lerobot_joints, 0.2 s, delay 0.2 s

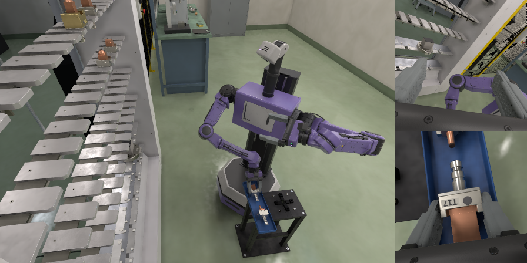R joints 61 4 65 102 -1 73 59, 314 147 543, 40 40 -83, 71 -71 0, 55. L joints 136 71 72 105 14 -67 162, 445 150 1157, 7 -99 -14, -91 -12 39, 94. Torso joints 567. Camera 1131 328 1706, -59 -46 -66, -61 79 0
{"right_j1.pos": 61.0, "right_j2.pos": 4.0, "right_j3.pos": 64.8, "right_j4.pos": 102.2, "right_j5.pos": -1.2, "right_j6.pos": 73.2, "right_j7.pos": 58.6, "right_grip.pos": 58, "left_j1.pos": 135.7, "left_j2.pos": 71.4, "left_j3.pos": 71.6, "left_j4.pos": 105.2, "left_j5.pos": 14.3, "left_j6.pos": -67.2, "left_j7.pos": 162.4, "left_grip.pos": 100, "t1.pos": 566.5}

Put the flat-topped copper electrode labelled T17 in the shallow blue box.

{"right_j1.pos": 60.9, "right_j2.pos": 4.0, "right_j3.pos": 64.7, "right_j4.pos": 102.2, "right_j5.pos": -1.4, "right_j6.pos": 73.2, "right_j7.pos": 58.7, "right_grip.pos": 74, "left_j1.pos": 135.8, "left_j2.pos": 71.4, "left_j3.pos": 71.6, "left_j4.pos": 105.2, "left_j5.pos": 14.3, "left_j6.pos": -67.2, "left_j7.pos": 162.5, "left_grip.pos": 100, "t1.pos": 566.4}
